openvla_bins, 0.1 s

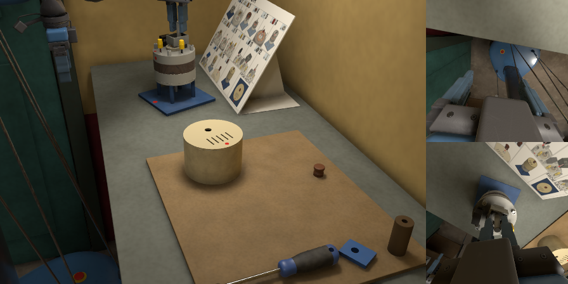R -97 -321 1203, 2 86 52, 91 20 -35, 20. L -401 -193 1168, 1 86 51, 28 49 -83, 94. Base. Camera 1406, -1 -86 -51

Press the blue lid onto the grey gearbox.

133 122 120 128 128 129 162 128 128 128 128 128 128 255 128 128 128
